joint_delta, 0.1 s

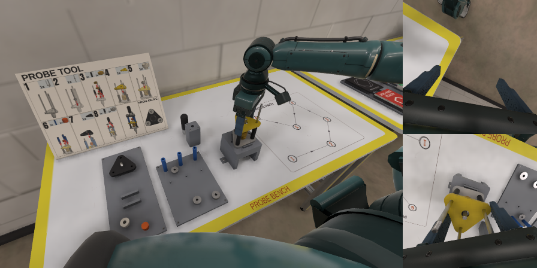R joints 99 68 -105 108 91 -83 8, 425 -337 967, 0 0 -100, -52 85 0, 76. L joints 89 96 -94 136 -94 86 -123, 278 360 967, 0 -1 -100, -29 96 -1, 110. Torso joints 423. Base. Head -26 46. Camera 102 -35 1352, 63 -30 -72, -43 -90 0

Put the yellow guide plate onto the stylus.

R500500500500500500500513 B500500500
